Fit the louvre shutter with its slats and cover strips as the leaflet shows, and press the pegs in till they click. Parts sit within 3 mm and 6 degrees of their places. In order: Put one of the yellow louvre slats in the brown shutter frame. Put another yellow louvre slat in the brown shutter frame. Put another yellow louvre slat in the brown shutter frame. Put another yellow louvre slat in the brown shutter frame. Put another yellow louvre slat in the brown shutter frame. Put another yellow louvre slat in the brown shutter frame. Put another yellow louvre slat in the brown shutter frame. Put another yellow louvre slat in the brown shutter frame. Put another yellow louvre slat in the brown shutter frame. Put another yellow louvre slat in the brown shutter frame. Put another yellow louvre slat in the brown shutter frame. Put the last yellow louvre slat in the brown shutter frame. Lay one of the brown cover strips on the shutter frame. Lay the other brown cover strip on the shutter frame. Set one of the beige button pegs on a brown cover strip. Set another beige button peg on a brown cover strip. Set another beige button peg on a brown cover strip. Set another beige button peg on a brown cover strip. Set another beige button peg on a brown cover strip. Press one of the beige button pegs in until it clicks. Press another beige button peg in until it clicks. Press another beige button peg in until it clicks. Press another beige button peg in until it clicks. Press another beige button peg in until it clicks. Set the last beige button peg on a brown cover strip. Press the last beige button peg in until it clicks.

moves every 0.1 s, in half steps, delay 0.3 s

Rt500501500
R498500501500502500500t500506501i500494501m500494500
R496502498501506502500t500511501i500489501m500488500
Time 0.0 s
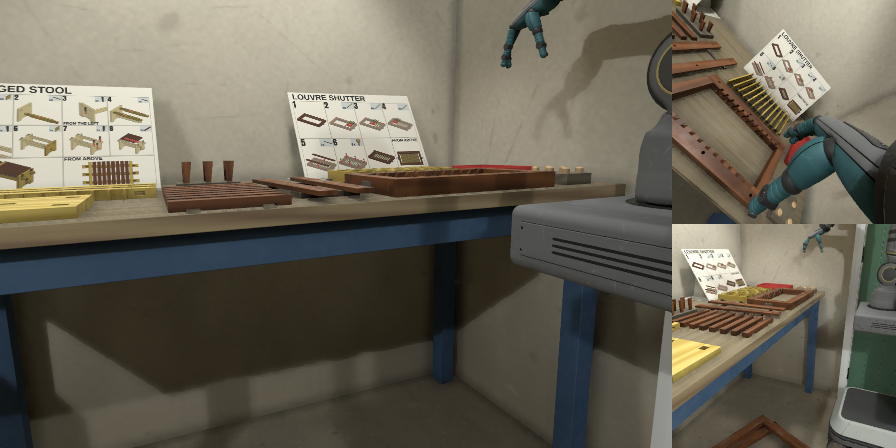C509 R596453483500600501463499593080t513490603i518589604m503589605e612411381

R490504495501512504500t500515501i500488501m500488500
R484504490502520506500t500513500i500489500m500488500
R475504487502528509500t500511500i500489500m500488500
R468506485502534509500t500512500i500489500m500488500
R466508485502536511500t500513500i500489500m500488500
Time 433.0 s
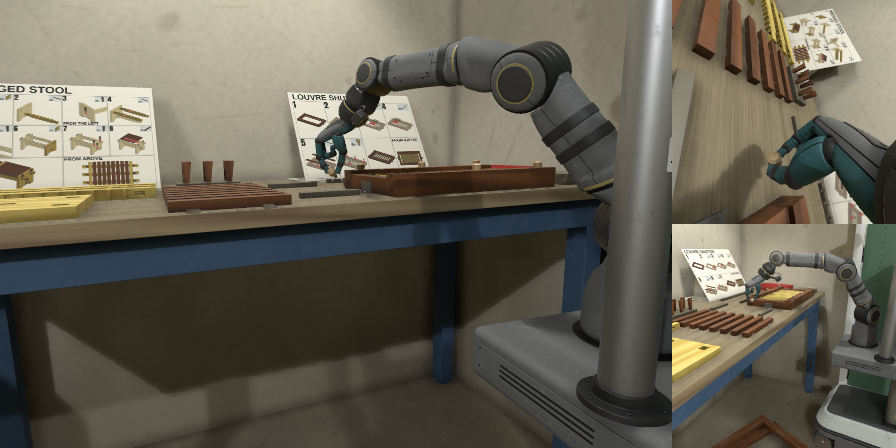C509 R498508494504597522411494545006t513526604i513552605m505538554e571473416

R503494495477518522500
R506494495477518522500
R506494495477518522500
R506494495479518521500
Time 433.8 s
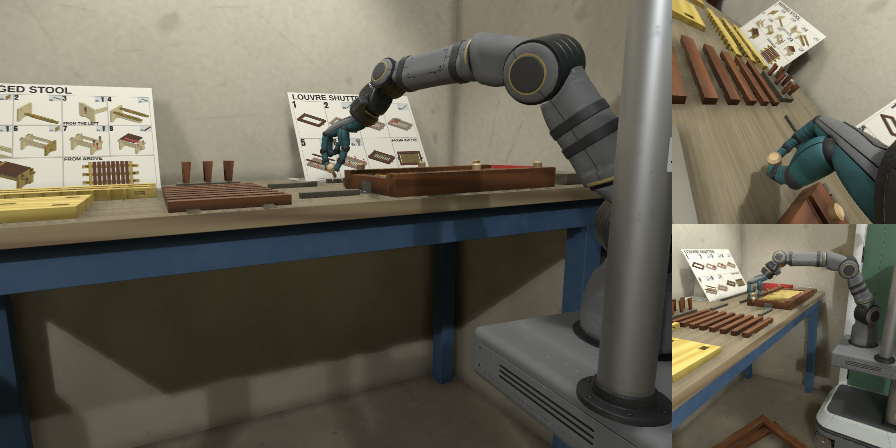C509 R498506492481598498425487565006t513526604i513552605m505538554e575470416

R509498492479518521500t499505499i500496499
R509498492479518521500t499503499i500497499m500499501
R509498492479518521500m500499502
R508496491479518521500
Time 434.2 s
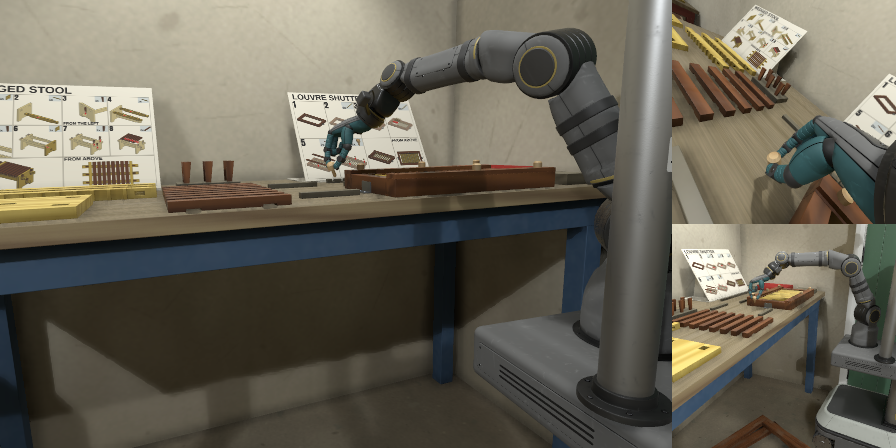C509 R499505490468594488434487574006t515526604i513552605m505538554e578468415

R508496491477518522500m500500502
R508496491477518522500
R509498492479518521500
R508498491479518521500
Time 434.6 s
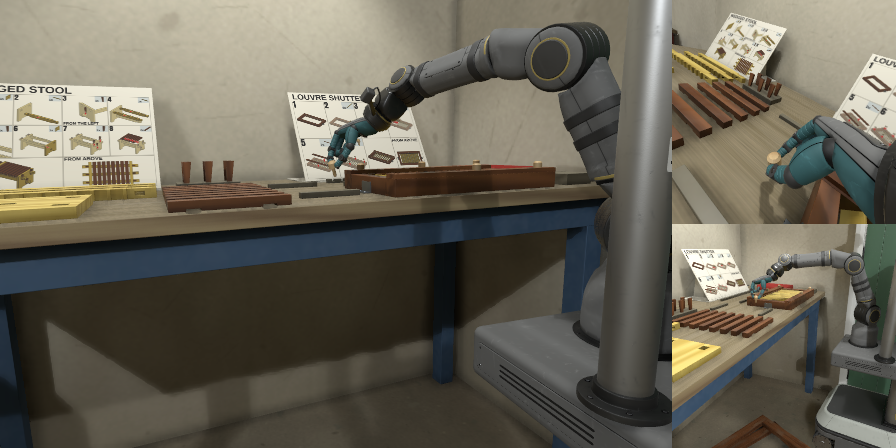C509 R500504488453586480446490583006t514526604i513552605m505537556e583466413

R508496491480516520500
R506496492480516520500
R506496495485512516500
R505500496488508510500
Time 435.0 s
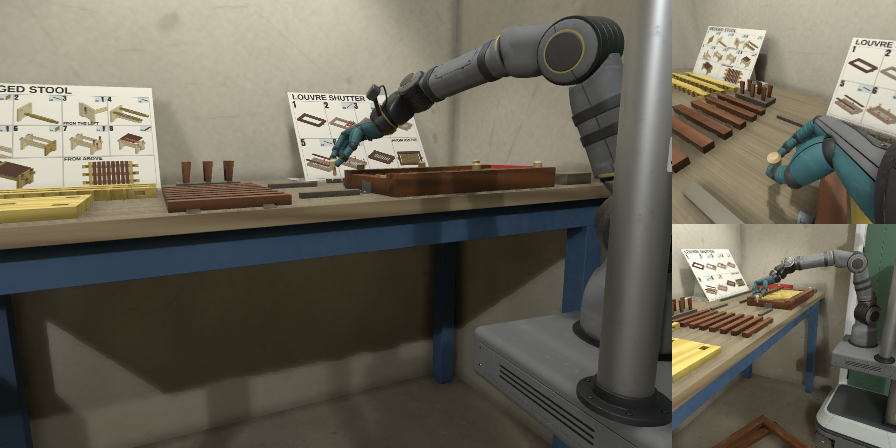C509 R500503486440576475456495590006t514526604i513552605m505537557e587464411

R503500497494504505500
R502500499497502503500
hold
hold
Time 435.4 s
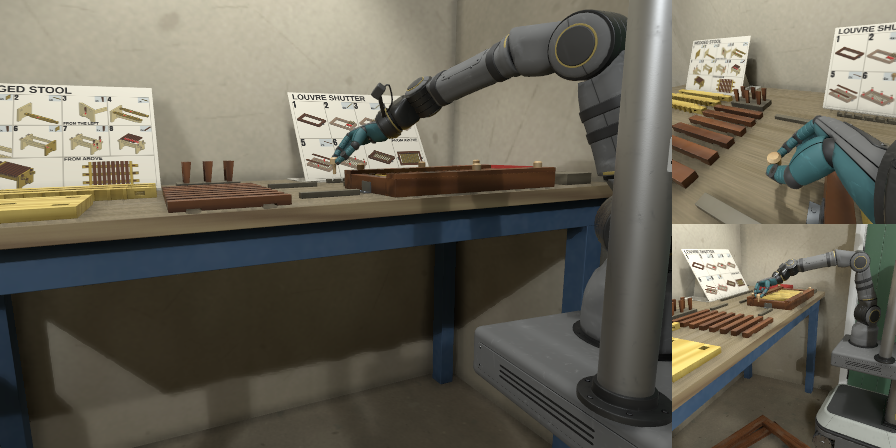C509 R501503485432569473462499593006t514526604i513552605m505537557e589464410

R506498498
R513496494
R528492486
R538488480
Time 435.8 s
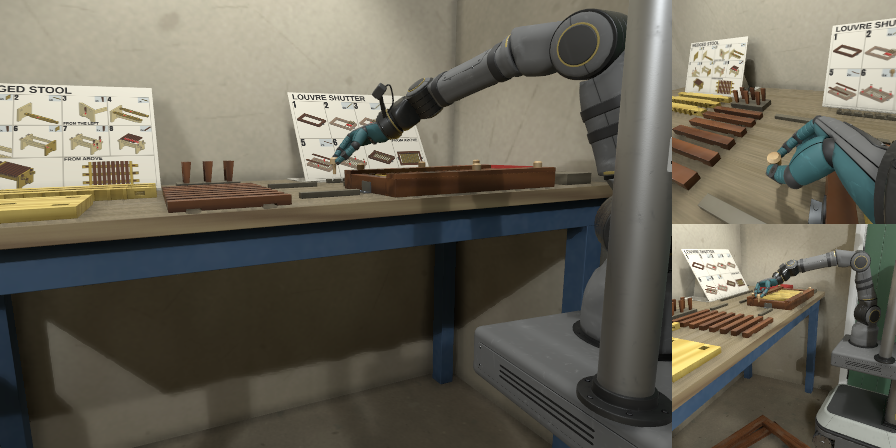C509 R501503484431567473463500593006t514526604i513552605m505537557e589464410

R546484476
R550482475
R553482475
R554484474
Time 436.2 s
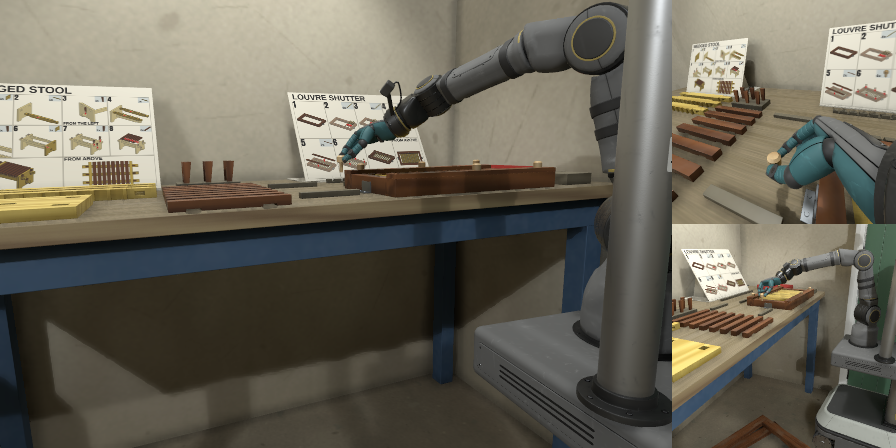C509 R505502482431567473463499593006t514526604i513552605m505537557e593463408

R551488474500500500500
R550492472
R549494474e560502480
R550496475
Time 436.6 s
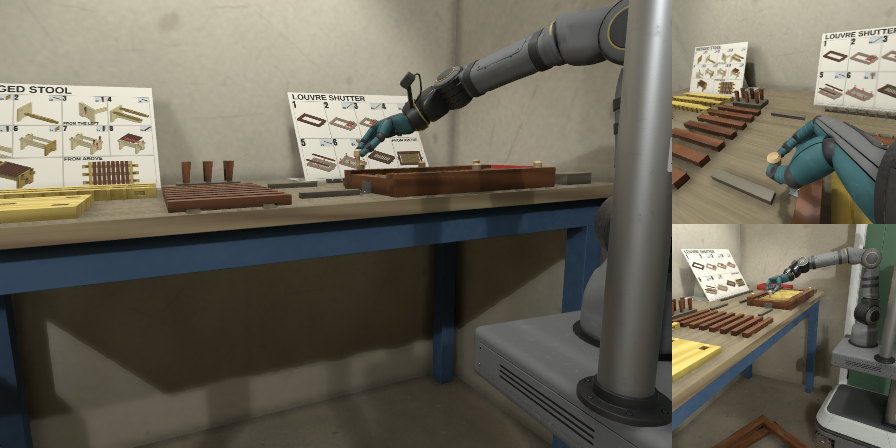C509 R515499477431567473463499593006t514526604i513552605m505537557e605461403

R548498477
R547500475
R546500476
R541502477
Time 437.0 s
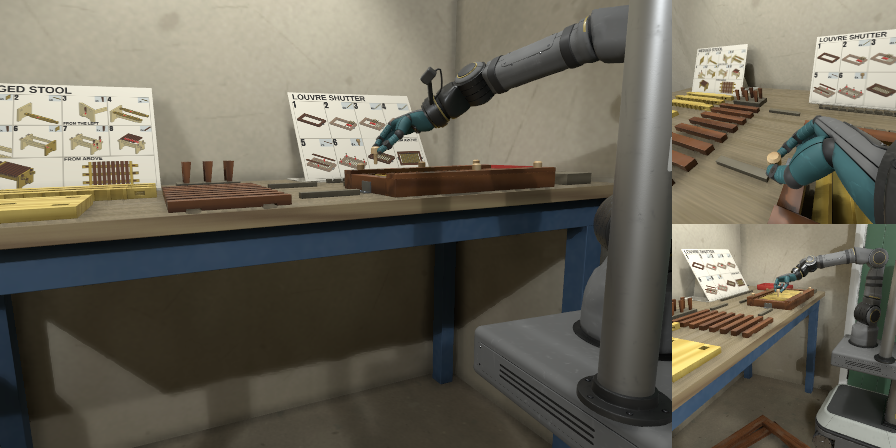C509 R524498472431567474464499593006t514526604i513552605m505537557e615462400

R534504484
R525506489
R519506494
R517508496
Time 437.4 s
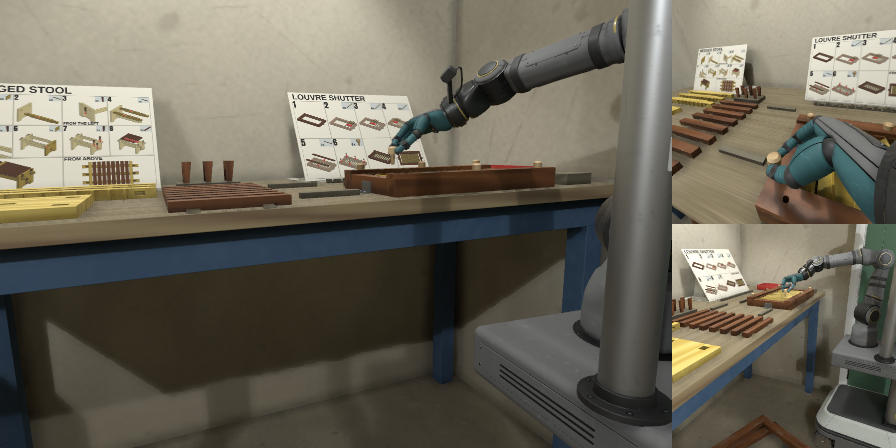C509 R531498468431567474463499593006t514526604i513552605m505537557e622463396

R516508497
R516506497
R513506499
R511502501
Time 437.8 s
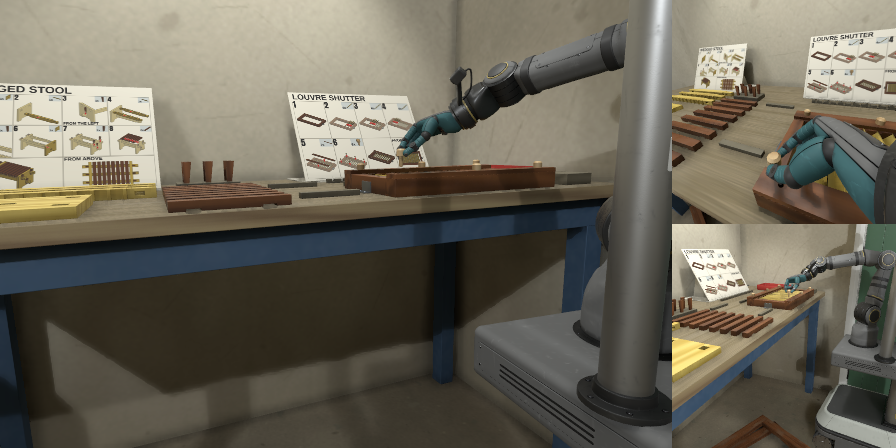C509 R534499467431567473463499593006t514526604i513552605m505537557e624464394

R507502502
hold
hold
hold
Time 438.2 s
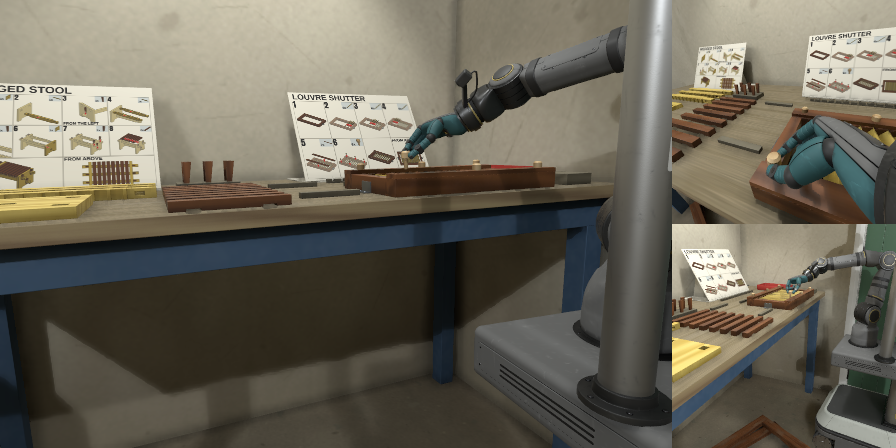C509 R536500467431567473463499593006t514526604i513552605m505537557e626465393

hold
R498502501
R498504501
R498506501t499503499
R498506501
R500506503
hold
